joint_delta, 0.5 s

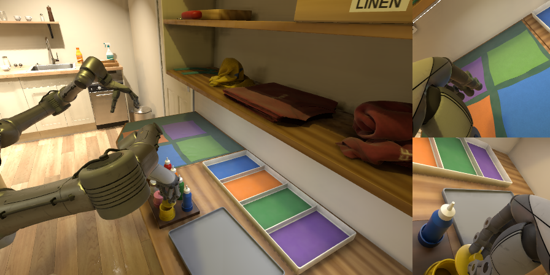R joints 102 67 -94 110 -106 94 -62, 576 -268 123, 0 0 -100, 57 -82 0, 7, tips 16 37 134, 25 60 135, 7 59 136, -11 46 60. L joints 74 62 -34 116 70 -103 61, 637 244 302, 0 0 -100, -100 0 0, 104, tips 9 10 133, 25 -112 135, 7 -113 135, -11 -113 131. Torso joints 582. Base. Camera 280 -839 699, 56 69 -46, 78 -62 2

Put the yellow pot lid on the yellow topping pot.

R483462499495491499534493t499513496i499494498m500492496r500500500 L499501501501501500500500 B500500500
